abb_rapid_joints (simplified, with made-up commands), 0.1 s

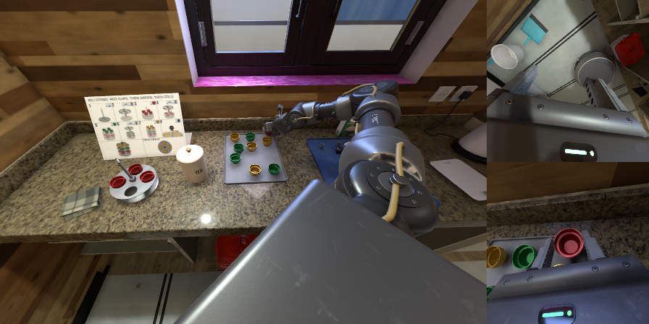R joints 92 78 -122 92 -19 -33 -59, 562 -677 69, 66 -39 -64, -51 -86 0, 53. L joints -9 125 8 133 -63 23 144, 338 458 241, 0 0 -100, 0 -100 0, 110. Torso joints 732. Base. Head -43 47. Camera 109 -55 603, 50 -47 -73, -68 -73 0
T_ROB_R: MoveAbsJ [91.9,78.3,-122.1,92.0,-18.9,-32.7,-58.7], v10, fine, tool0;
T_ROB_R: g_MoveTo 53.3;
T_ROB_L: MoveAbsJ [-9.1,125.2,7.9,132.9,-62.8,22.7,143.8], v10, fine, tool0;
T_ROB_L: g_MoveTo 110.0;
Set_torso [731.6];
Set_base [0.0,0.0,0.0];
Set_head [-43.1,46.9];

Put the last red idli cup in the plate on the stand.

T_ROB_R: MoveAbsJ [95.5,79.5,-119.3,94.9,-25.5,-33.3,-58.4], v200, fine, tool0;
T_ROB_R: g_MoveTo 43.3;
T_ROB_L: MoveAbsJ [-9.2,125.3,8.0,132.8,-62.8,22.7,143.8], v10, fine, tool0;
Set_head [-42.9,47.0];
